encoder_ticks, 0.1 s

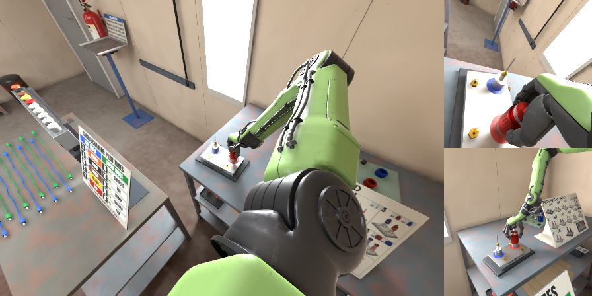R joints -61 102 103 -32 129, 373 -508 939, 0 1 -100, 85 -53 0, 42, tips 14 18 124, 24 74 125, 6 75 125, -10 43 56. Torso joints 834. Base. Head -52 50. Camera 98 -61 1585, 39 -51 -77, -79 -61 0
1351,3208,3223,1685,3518,42,14,18,124,24,74,125,6,75,125,-10,43,56,834,0,0,2048,1456,2617

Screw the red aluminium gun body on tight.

1351,3208,3223,1685,3518,52,15,12,124,24,81,125,6,81,125,-10,41,61,835,0,0,2048,1456,2617
